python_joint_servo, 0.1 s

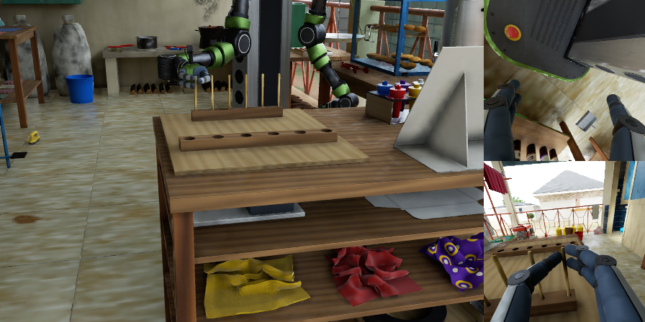R joints 74 9 80 89 -87 -1, 433 -676 926, 89 -45 -4, -45 -89 0, 4, tips 0 -12 146, 12 9 147, -12 9 147. L joints 21 -19 60 0 -105 0, 37 205 525, -38 -14 -91, -86 -31 41, 126, tips 0 75 145, 12 -74 147, -12 -74 146. Torso joints 608. Base. Camera 1647 -1392 1179, -76 55 -33, 59 81 1
right.servo_j([1.286, 0.148, 1.388, 1.546, -1.513, -0.011])
right.gripper.move(0.004)
right.move_thumb(0.000, -0.012, 0.146)
right.move_index(0.012, 0.009, 0.147)
right.move_middle(-0.012, 0.009, 0.147)
left.servo_j([0.359, -0.333, 1.050, -0.007, -1.832, -0.005])
left.gripper.move(0.126)
left.move_thumb(0.000, 0.075, 0.145)
left.move_index(0.012, -0.074, 0.147)
left.move_middle(-0.012, -0.074, 0.146)
torso.move(0.608)
base.move(0.000, 0.000, 0.000)

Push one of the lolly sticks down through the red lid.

right.gripper.move(0.001)
right.move_thumb(0.000, -0.010, 0.145)
right.move_index(0.012, 0.006, 0.147)
right.move_middle(-0.012, 0.008, 0.146)
left.servo_j([0.360, -0.333, 1.049, -0.008, -1.832, -0.007])
